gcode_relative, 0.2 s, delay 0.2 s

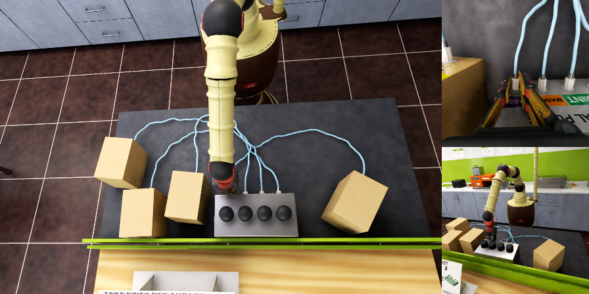R 692 -220 59, 5 -1 -100, 22 98 0, 17. Base. Camera 940 -188 1148, -38 -2 -93, 22 97 -11

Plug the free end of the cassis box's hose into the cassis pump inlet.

G91 G1 X-0.3 Y0.1 Z0.3 A0.0 B0.0 C0.0 S32.1
